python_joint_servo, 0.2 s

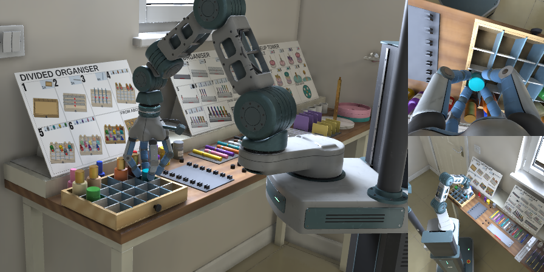R joints -22 65 25 115 0 40 -56, 473 -184 65, 0 0 -100, 98 22 0, 37, tips 0 -28 158, 31 0 158, 0 28 159, -25 0 157. Torso joints 589. Base. Camera 512 1222 589, -13 -95 -29, -99 12 5
arm.servo_j([-0.376, 1.134, 0.440, 2.002, 0.000, 0.702, -0.981])
arm.gripper.move(0.037)
arm.move_thumb(0.000, -0.028, 0.158)
arm.move_index(0.031, 0.000, 0.158)
arm.move_middle(0.000, 0.028, 0.159)
arm.move_ring(-0.025, 0.000, 0.157)
torso.move(0.589)
base.move(0.000, 0.000, 0.000)

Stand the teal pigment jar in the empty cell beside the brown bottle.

arm.servo_j([-0.376, 1.134, 0.439, 2.002, 0.000, 0.703, -0.980])
arm.gripper.move(0.041)
arm.move_thumb(0.000, -0.030, 0.158)
arm.move_index(0.030, 0.000, 0.158)
arm.move_middle(0.000, 0.030, 0.158)
arm.move_ring(-0.029, 0.000, 0.157)
